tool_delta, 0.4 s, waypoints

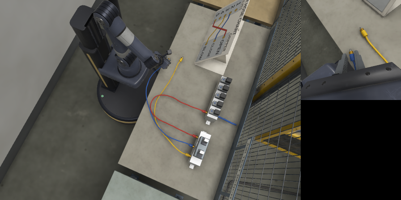R 67 1407 670, 42 80 43, 70 2 -72, 22. Base. Camera 2292, -2 96 28, 100 3 0

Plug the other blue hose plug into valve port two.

R489500516500500500500 B500500500
